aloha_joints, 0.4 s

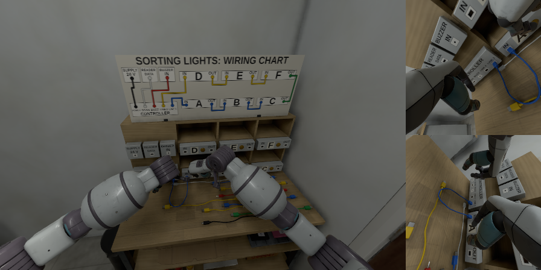R joints 54 23 -44 102 39 -69 -31, 744 9 124, 44 -14 -88, 31 95 0, 14, tips 21 34 153, 23 82 155, 9 54 93. L joints 56 38 -53 113 9 -106 51, 678 233 128, -2 40 -92, -97 -24 -8, 14, tips 21 -34 153, 23 -82 155, 9 -54 92. Torso joints 539. Base. Head 0 29. Camera 157 0 694, 88 0 -48, 0 -100 0
[0.984, 0.665, -0.918, 1.972, 0.158, -1.850, 0.882, 0.12, 0.021, -0.034, 0.153, 0.023, -0.082, 0.155, 0.009, -0.054, 0.092, 0.947, 0.407, -0.769, 1.774, 0.687, -1.198, -0.547, 0.12, 0.021, 0.034, 0.153, 0.023, 0.082, 0.155, 0.009, 0.054, 0.093, 0.539, 0.000, 0.000, 0.000, -0.001, 0.501]

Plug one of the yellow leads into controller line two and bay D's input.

[1.024, 0.557, -0.976, 1.909, 0.133, -1.886, 0.864, 0.12, 0.021, -0.034, 0.153, 0.023, -0.082, 0.155, 0.009, -0.054, 0.092, 0.882, 0.482, -0.692, 1.827, 0.599, -1.227, -0.430, 0.11, 0.021, 0.034, 0.153, 0.023, 0.082, 0.155, 0.009, 0.054, 0.093, 0.540, 0.000, 0.000, 0.000, -0.001, 0.501]
